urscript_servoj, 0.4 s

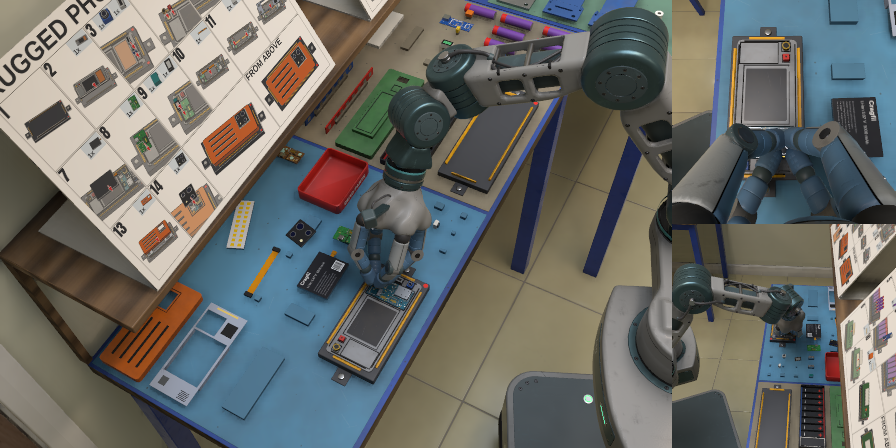R joints 96 -84 30 92 -42 43 91, 509 -79 47, 21 46 -87, 38 -85 -36, 5, tips 0 -8 158, 11 0 158, 0 16 158, -16 0 158. Torso joints 483. Base. Camera 434 551 1061, 12 -58 -81, -99 -10 -8
servoj([1.6675, -1.4670, 0.5228, 1.5974, -0.7254, 0.7448, 1.5967])
rq_move(247)
set_thumb([0.000, -0.008, 0.158])
set_index([0.011, 0.000, 0.158])
set_middle([0.000, 0.016, 0.158])
set_ring([-0.016, 0.000, 0.158])
set_torso([0.483])
set_base([0.000, 0.000, 0.0000])

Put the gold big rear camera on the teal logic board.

servoj([1.6691, -1.4726, 0.5277, 1.6052, -0.7151, 0.7343, 1.5873])
rq_move(255)
set_thumb([0.000, -0.001, 0.154])
set_index([0.001, 0.000, 0.152])
set_middle([0.000, 0.006, 0.153])
set_ring([-0.006, 0.000, 0.153])
